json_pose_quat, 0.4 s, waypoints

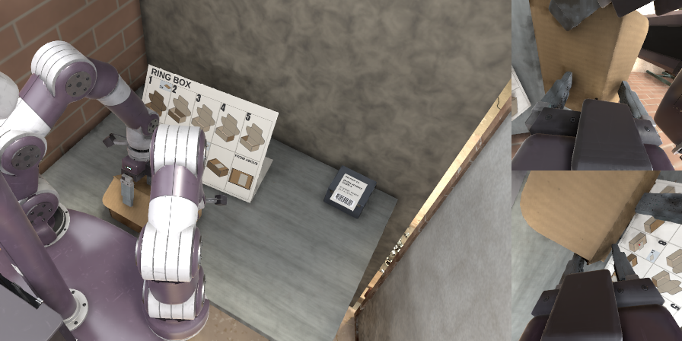R 333 -3 991, 33 35 -88, 57 67 48, 54. L 299 107 1020, -26 -5 -96, -96 0 27, 89. Base. Camera -202 -430 2056, 56 24 -79, 49 -87 9
{"right": {"position": [0.333, -0.003, 0.991], "rotation": [0.096, 0.339, 0.908, 0.227], "gripper": 0.054}, "left": {"position": [0.299, 0.107, 1.020], "rotation": [0.112, 0.704, -0.697, -0.077], "gripper": 0.089}, "base": [0.000, 0.000, 0.000]}

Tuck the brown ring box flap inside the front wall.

{"right": {"position": [0.332, -0.003, 0.991], "rotation": [0.095, 0.339, 0.909, 0.225]}, "left": {"position": [0.300, 0.108, 1.015], "rotation": [0.104, 0.704, -0.699, -0.064], "gripper": 0.086}}
